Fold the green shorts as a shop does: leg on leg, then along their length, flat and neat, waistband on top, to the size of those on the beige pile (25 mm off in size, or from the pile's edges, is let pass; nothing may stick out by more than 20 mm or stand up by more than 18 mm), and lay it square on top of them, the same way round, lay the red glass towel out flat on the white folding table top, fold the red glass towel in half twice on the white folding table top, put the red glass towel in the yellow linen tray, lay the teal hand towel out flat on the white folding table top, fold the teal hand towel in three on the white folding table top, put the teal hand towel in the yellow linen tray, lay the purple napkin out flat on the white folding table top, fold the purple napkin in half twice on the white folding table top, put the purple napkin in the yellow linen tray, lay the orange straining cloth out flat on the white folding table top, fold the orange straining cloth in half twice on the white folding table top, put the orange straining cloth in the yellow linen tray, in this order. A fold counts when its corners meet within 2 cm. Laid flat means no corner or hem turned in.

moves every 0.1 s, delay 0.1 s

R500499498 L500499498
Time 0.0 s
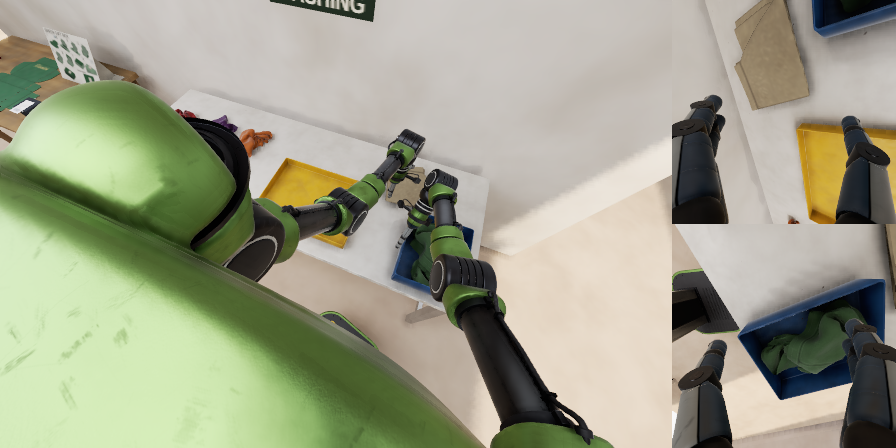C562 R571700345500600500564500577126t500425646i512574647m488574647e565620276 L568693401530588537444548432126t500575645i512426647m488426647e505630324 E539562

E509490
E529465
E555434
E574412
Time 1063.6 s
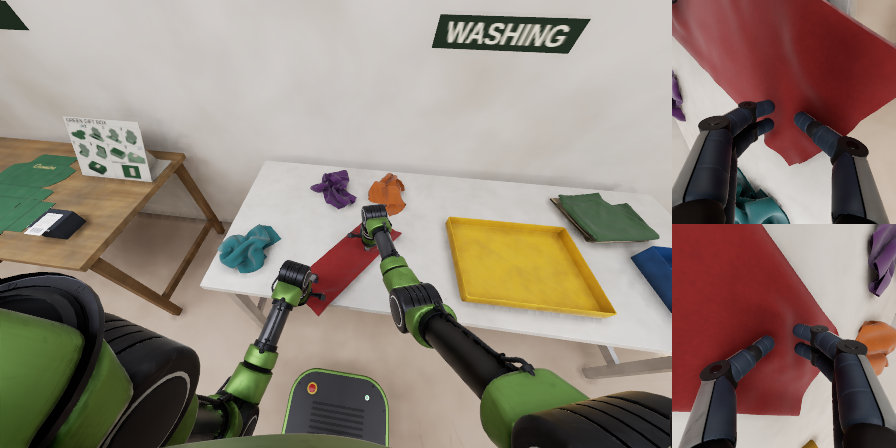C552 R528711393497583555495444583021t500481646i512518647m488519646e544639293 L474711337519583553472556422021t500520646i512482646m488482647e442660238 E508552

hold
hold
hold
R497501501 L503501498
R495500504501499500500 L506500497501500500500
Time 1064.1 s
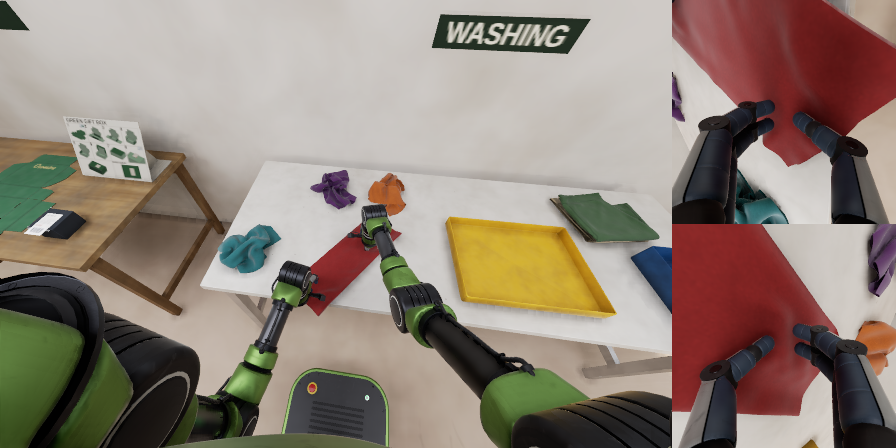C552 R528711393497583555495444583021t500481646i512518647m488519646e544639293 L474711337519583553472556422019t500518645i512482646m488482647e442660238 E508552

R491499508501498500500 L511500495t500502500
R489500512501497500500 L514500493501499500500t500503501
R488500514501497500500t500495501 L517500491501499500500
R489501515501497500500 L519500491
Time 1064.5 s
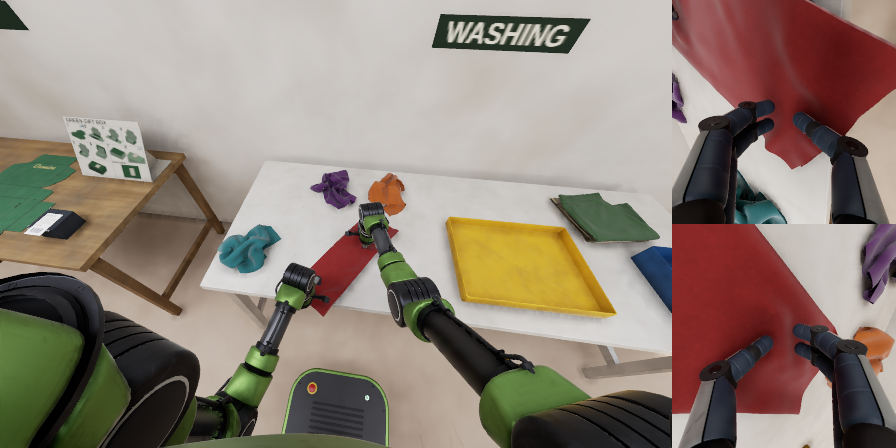C552 R525711396495583556493444582022t500479646i512518647m488519646e543637296 L478711335518582554473557423019t500518645i512482646m488482647e441660238 E508552

R489501514501497500500t500496500 L520501492501500499500t500503501
R490501513501497500500 L521501494502500499500
R492501510501497500500t500497501 L521501494
R494500507501497500500t500498501 L520501494501499499500
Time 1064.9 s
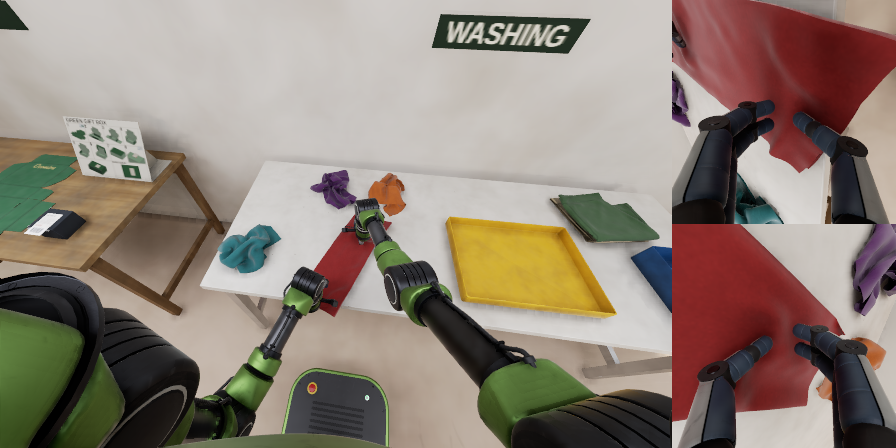C552 R521711401494582556490443582023t500479645i512518647m488519646e541630303 L485711332518581556473559423019t500518645i512482646m488482647e440660238 E508552

R497500505501497500500 L521501494t500504501
R499500504t500498501 L521501495
R501500503501498500500 L522501495501500500500
R502500502501498501500t500499501 L521501495t500505501
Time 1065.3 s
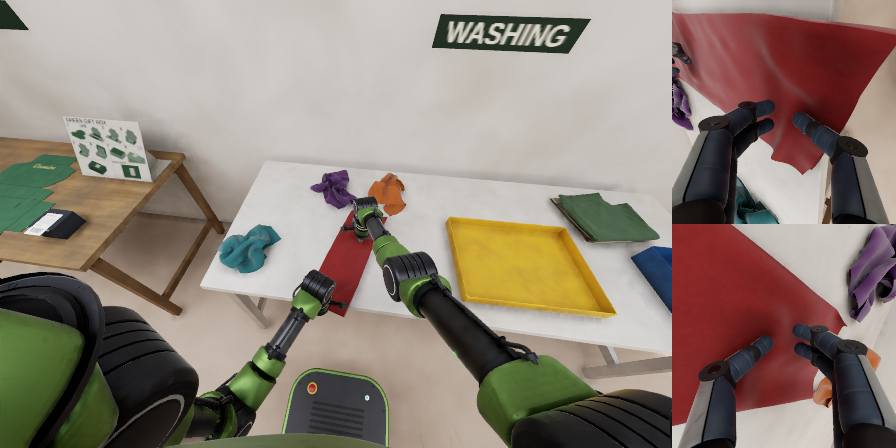C552 R520711403492582557488443581022t500479646i512518647m488519646e540625306 L492711331518581556474559424019t500518645i512482646m488482647e440660239 E508552

R503500502501498501500 L521501495501500499500
R504500502501498500500 L521501496
R505500502501498500500 L521501497t500505502
R505500502501498500500t500499500 L521501498
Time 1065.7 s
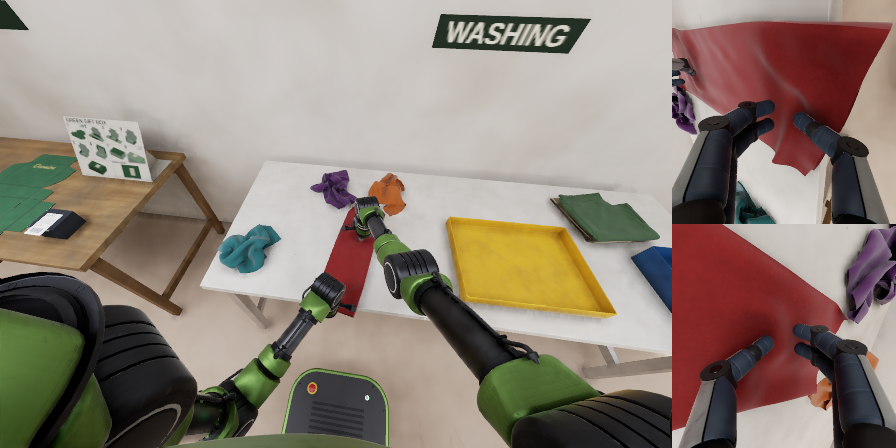C552 R521711404490581557486442580021t500480646i512518647m488519646e540624307 L499711329518580557475560424020t500519645i512482646m488482647e440661242 E508552

R505500502 L522501498501499500500t500505502
R505500502500498500500 L522501498t500506502
R506499502500498500500 L522501499
R506499502501498500500 L521501500500500499500
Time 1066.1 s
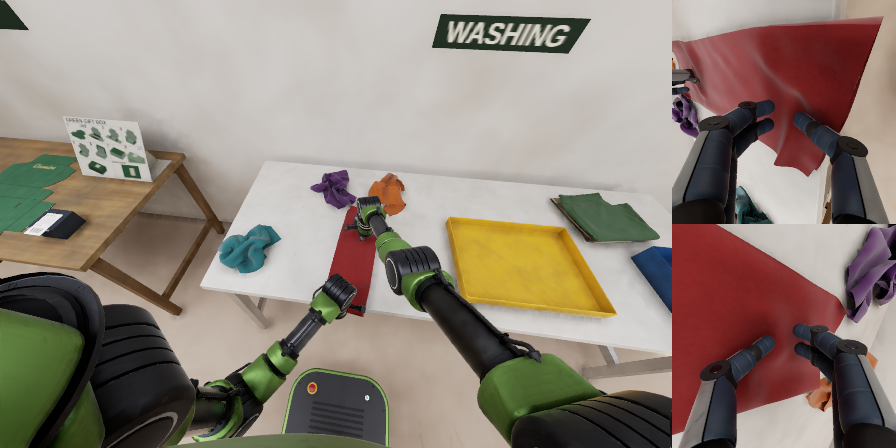C552 R522711405489581557485442580021t500481646i512518647m488519646e541623308 L506711329517579558475561425020t500519645i512482646m488482647e442661245 E508552

R506499502501498500500 L522501500500500499500
R506499502 L521502500
R506499502 L518502500
R505499501500499500500 L514502500
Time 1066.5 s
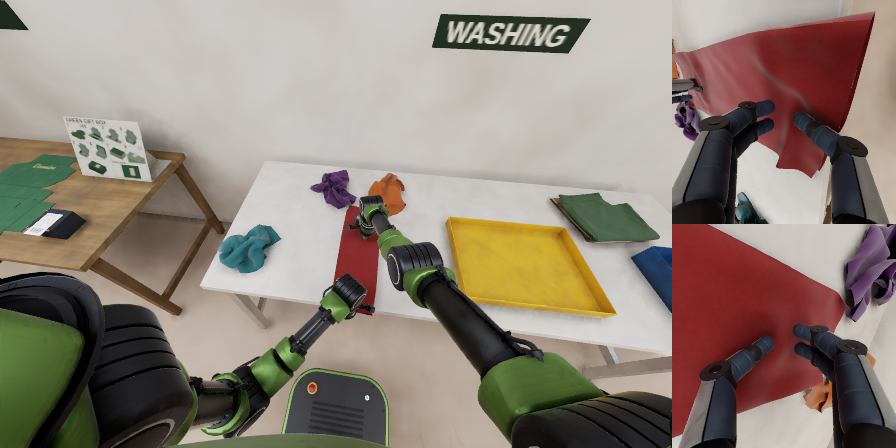C552 R524711407487581558483441579021t500480646i512518647m488519646e542621310 L513711329518579559476561425020t500519645i512482646m488482647e446661248 E508552

Lt500506502
L504501500
L501501500501500500500t500507502
hold
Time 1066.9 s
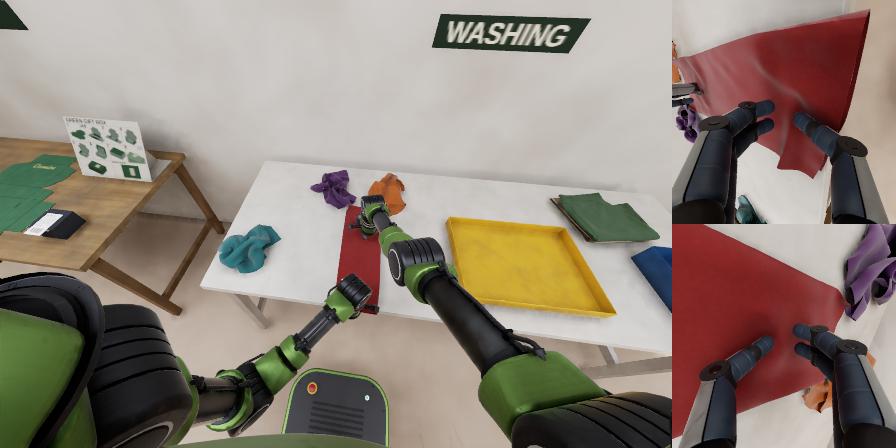C552 R525711407487581557482441579021t500480646i512518647m488519646e542618312 L516711329518579559476561425020t500519646i512482646m488482647e447661250 E508552

hold
R501493496 L499495499500500499500
R501487492501500500500 L496489499
R502483482502500500500t500500499 L492487499499502499500t500505501
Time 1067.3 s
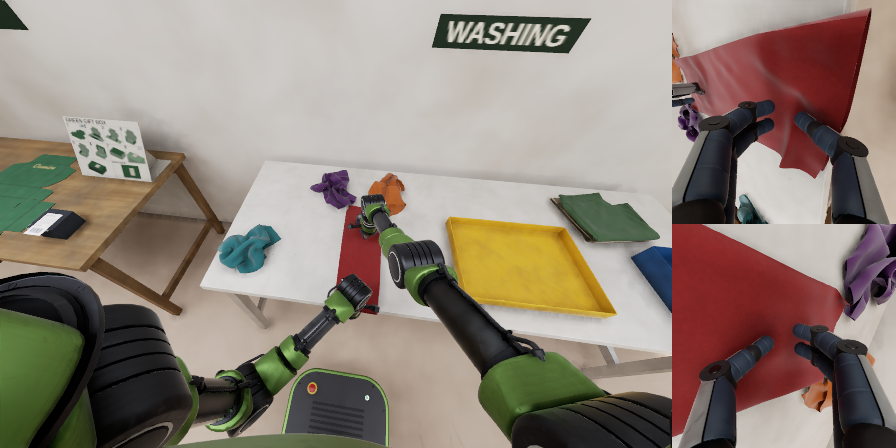C552 R525710407487581557482441579022t500480646i512518647m488519646e542620311 L516710329518579559476562425023t500522647i512482646m488482647e447661250 E508552

R503482472503499501500 L488488499499504500500t500500499
R504485463503499501500t500501500 L486491499499505500500t500496498
R505488459503498501500i500501499 L485494500499506501500m500499499
R505492458503498501500 L486496501499506501500t500496499
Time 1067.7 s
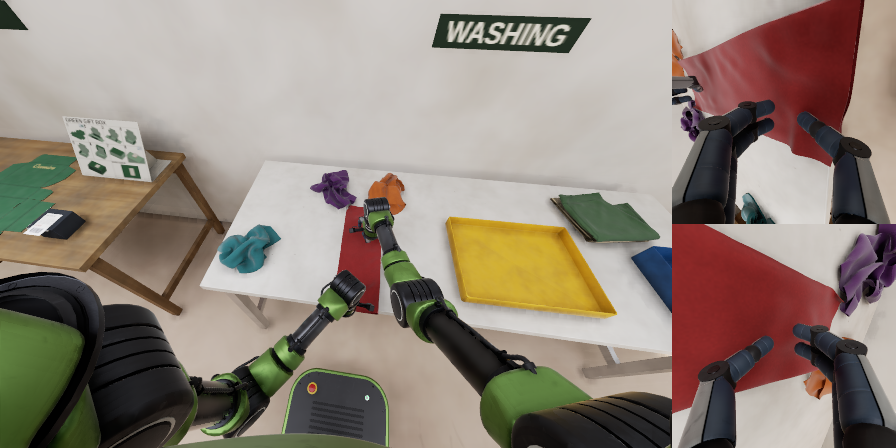C552 R526704397486579559482439577021t500480645i512518647m488519646e545637295 L512706329521579557473561425024t500523646i512482646m488482647e445661248 E508552

R505495457503499501500i500501500 L487497502499506501500t500498500m500499500
R503497457503499500500 L488498501499505500500
R501498457503498500500t500499500m500501500 L488499500499505500500i500499500
R499499457 L488499500499505501500
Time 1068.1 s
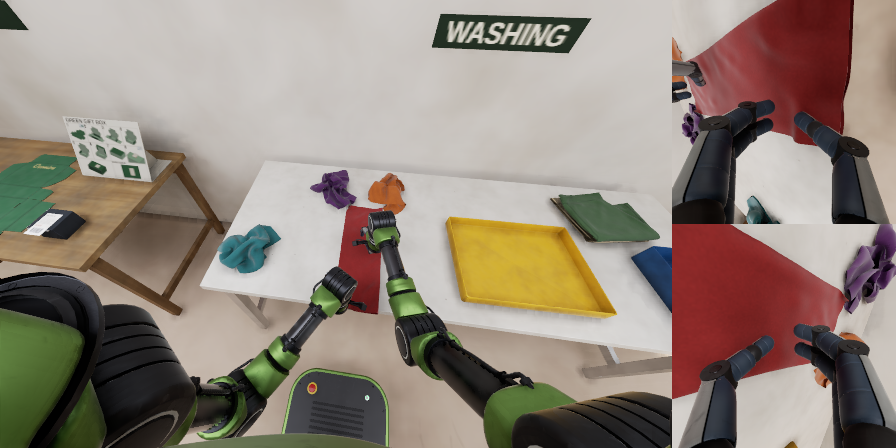C552 R528703383484577562481436575022t500480646i512519647m488519646e547650278 L507706329525580554467559426022t500520646i512482646m488481647e444661247 E508552

R498500457500497500500 L489499500499506501500
R496500457499497500500 L490499500500506501500
R496500458499497500500 L491500500500506500500
R495501458499497500500 L491500500500506500500
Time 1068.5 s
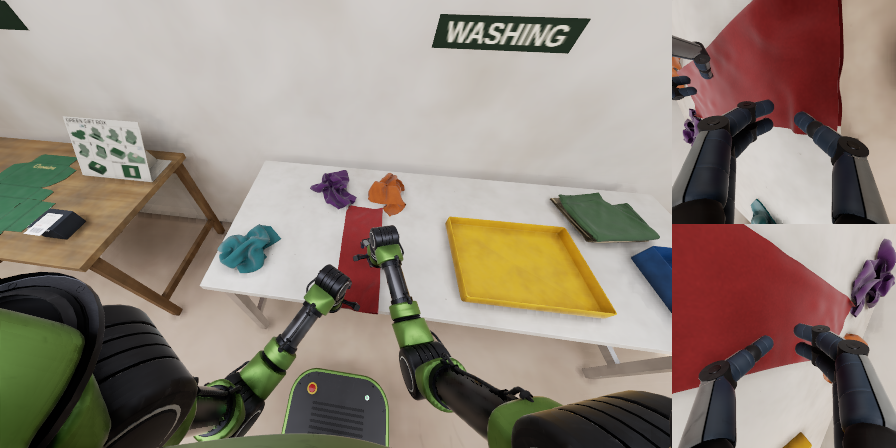C552 R527703368482577562479436574023t500479646i512519647m488520647e549656264 L504706330528581551462558428022t500520646i512481646m488481647e443661245 E508552

R495501457499497500500i500501500 L492499500500506500500t500501500m500499500
R494501457499497500500 L492499500500506501500
R494501457499497500500 L492500500499506501500
R494502458498497499500 L492500500499505501500
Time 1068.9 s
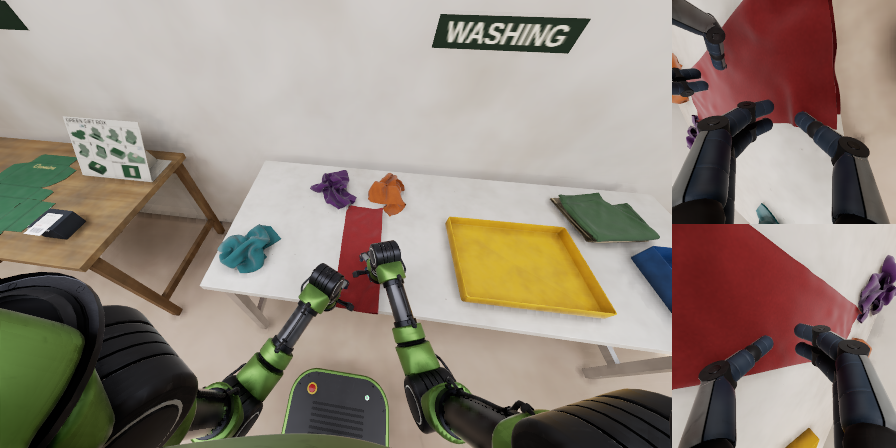C552 R526703353480577560476437574023t500479646i512520647m488520647e551659251 L501705330531581549456558431023t500521646i512481646m488480647e442661244 E508552

R494503460498496499500 L493500500500504500500
R492506461497496499500 L494501500
R490509462496496499500 L494502500500501500500
R490510467496496499500 L495502500
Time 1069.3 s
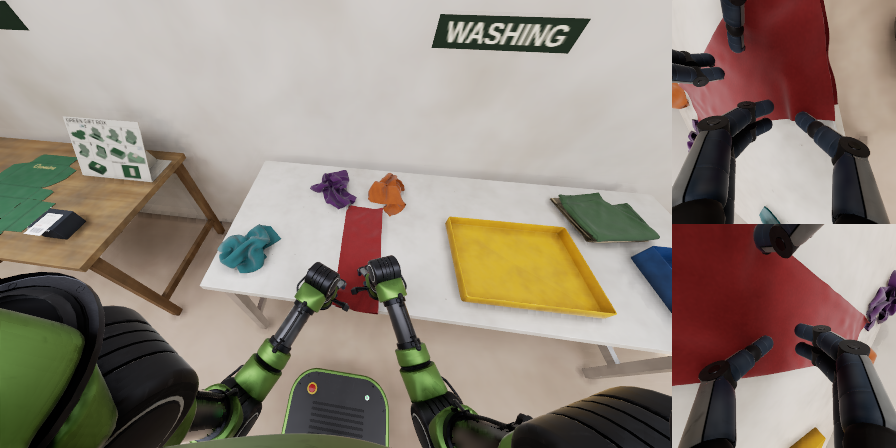C552 R523705339479579557472439574023t500479646i512520647m488520647e553661239 L498706330533582547453558433024t500521646i512481646m488480647e442661243 E508552

R492509474497497499500 L496502500
R495505484
R498503491
hold
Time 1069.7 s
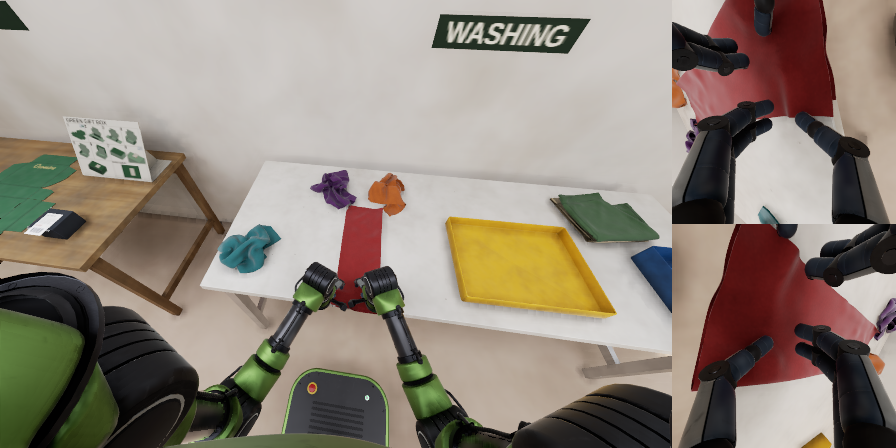C552 R521707331478581554469442575023t500479646i512520647m488520647e555661233 L497707330533582547453557433024t500521646i512481646m488480647e442661243 E508552

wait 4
R500500500
hold
hold
hold
R502499500499500502500i500499500 L498500499499500498500t500499500m500501500
R504498502498501504500t500501500 L497500499497499496500
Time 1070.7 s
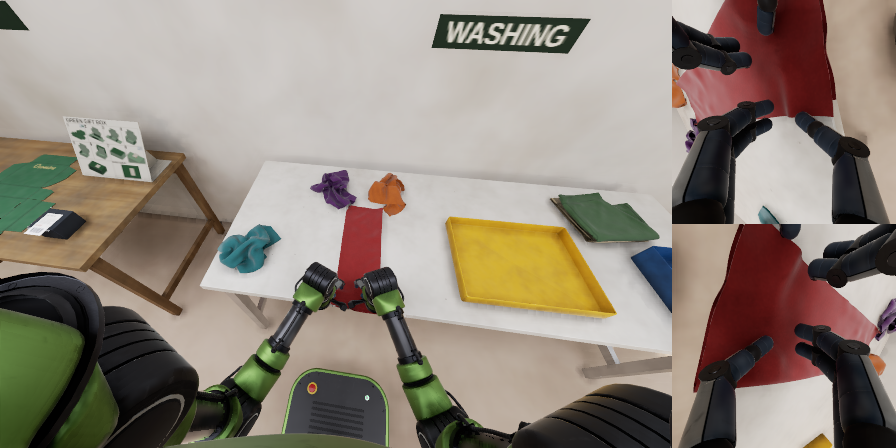C552 R521708331478581554469442575023t500479646i512520647m488520647e555661233 L497707330533582547453557433024t500521646i512481646m488480647e442661243 E508552

R508498504495503509500t500505498i500496499m500497499 L494501500494497493500t500496499i500502500m500504499
R510498505493505512500t500503500i500497500m500497500 L493502500491496491500t500497500m500503500
R509501505492508514500t500504499i500497499m500497499 L494504499489494489500t500496499m500503499
R507503504491510514500t500500501i500498500m500498500 L496506498488492489500t500499500i500502500m500501500
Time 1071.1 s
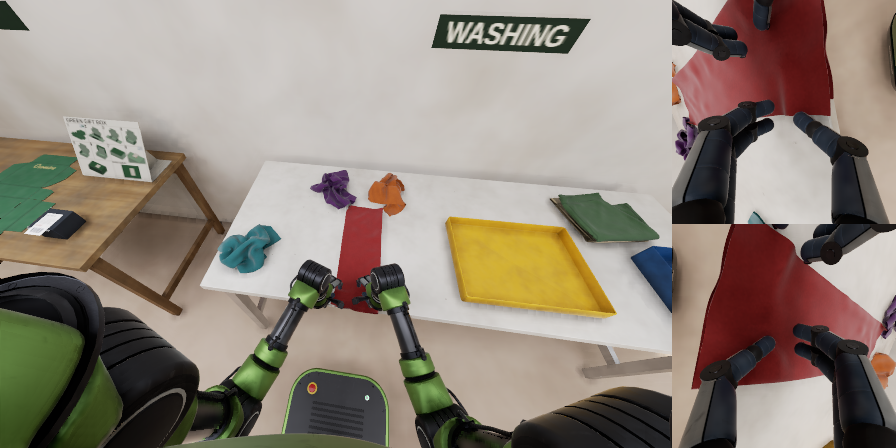C552 R523707332472582550476443579018t500482645i512518646m488518646e555661235 L496707330538582543459556428019t500518645i512482646m488483646e442661243 E508552

R504506502492510512500t500503499i500497499 L498507497489492490500t500497499i500502500m500503499
R502505502494508509500t500500501i500500501m500499501 L499506498492494493500t500500501m500501500
L499503498495496496500t500496499i500502499m500503499
R500501500i500501500 Lt500501501i500500501m500499501
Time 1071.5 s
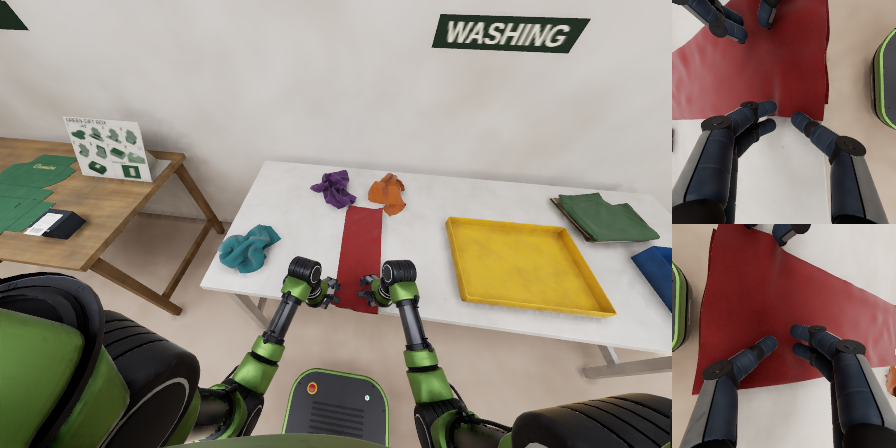C552 R525709333466582546494449586015t500484645i512515646m488516646e554661238 L495709330545582536472551418015t500516645i512484646m488485646e443661243 E508552

Rt500499500
L500500499
R500500499
hold
L500500499
R500501499 L500501499
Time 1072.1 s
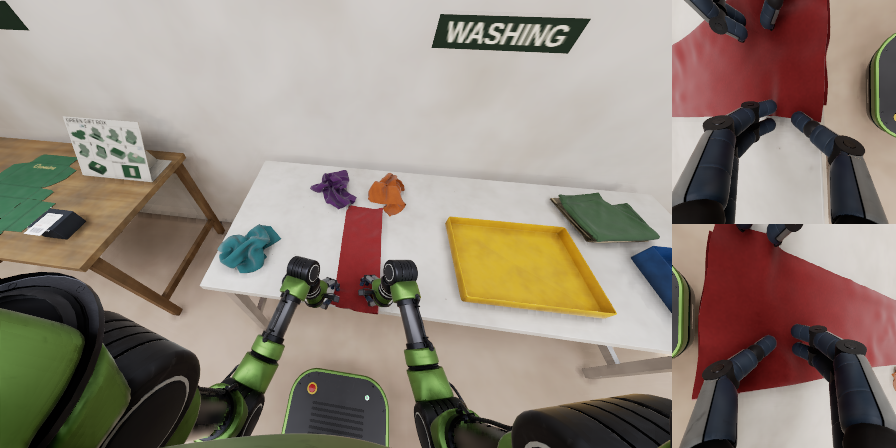C552 R525710334465582545496450587016t500483646i512516646m488516647e554661238 L495710330545582535474549417016t500517646i512484647m488484647e443661244 E508552

R500502499 L500502499
R500503499 L500503499
R500503499 L500503499
R500503499 L500504499
